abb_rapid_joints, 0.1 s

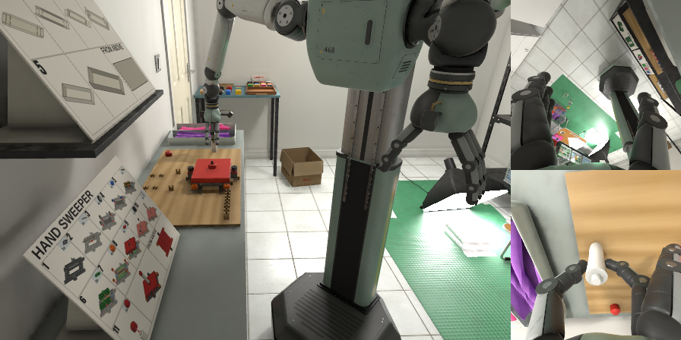R joints 15 105 -101 90 -5 14 40, 66 -698 883, 0 0 -100, 69 72 0, 23, tips 0 -21 145, 23 98 133, 0 20 146, -23 101 130. L joints -31 133 20 119 -56 23 -125, 455 359 1159, 0 0 -100, 0 -100 0, 126, tips 0 76 145, 23 -74 147, 0 -74 147, -23 -74 147. Torso joints 885. Base. Camera 1032 502 1400, -66 -63 -41, -69 72 0
T_ROB_R: MoveAbsJ [15.2,104.9,-100.9,90.4,-4.6,14.0,39.8], vmax, fine, tool0;
T_ROB_R: g_MoveTo 23.4;
T_ROB_R: Set_thumb [0.0,-20.6,144.7];
T_ROB_R: Set_index [23.0,98.2,133.1];
T_ROB_R: Set_middle [0.0,20.4,146.0];
T_ROB_R: Set_ring [-23.0,101.1,130.4];
T_ROB_L: MoveAbsJ [-30.9,133.0,20.3,118.6,-56.3,22.9,-125.0], vmax, fine, tool0;
T_ROB_L: g_MoveTo 126.1;
T_ROB_L: Set_thumb [0.0,75.7,144.9];
T_ROB_L: Set_index [23.0,-74.1,146.5];
T_ROB_L: Set_middle [0.0,-74.1,146.5];
T_ROB_L: Set_ring [-23.0,-74.1,146.5];
Set_torso [884.7];
Set_base [0.0,0.0,0.0];

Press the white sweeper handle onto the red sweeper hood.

T_ROB_R: g_MoveTo 7.5;
T_ROB_R: Set_thumb [0.0,-6.2,139.0];
T_ROB_R: Set_index [23.0,92.2,138.1];
T_ROB_R: Set_middle [0.0,-2.5,136.5];
T_ROB_R: Set_ring [-23.0,95.1,135.4];
